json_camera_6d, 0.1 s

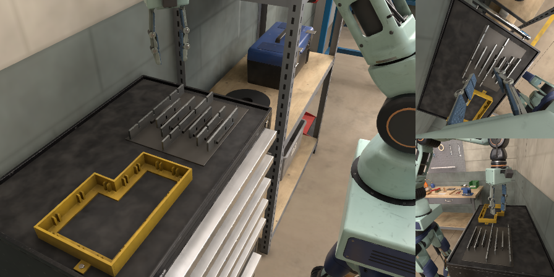R -93 -212 943, 2 80 60, 96 -19 22, 52. Base. Camera 604, -1 -80 -61
{"arm": {"position": [-0.093, -0.212, 0.943], "rotation": [-0.283, -0.572, 0.770, 0.959, -0.185, 0.215], "gripper": 0.052}, "base": [0.000, 0.000, 0.000]}

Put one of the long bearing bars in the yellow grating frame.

{"arm": {"position": [-0.105, -0.204, 0.960], "rotation": [-0.128, -0.601, 0.789, 0.992, -0.089, 0.094], "gripper": 0.044}, "base": [0.000, 0.000, 0.000]}
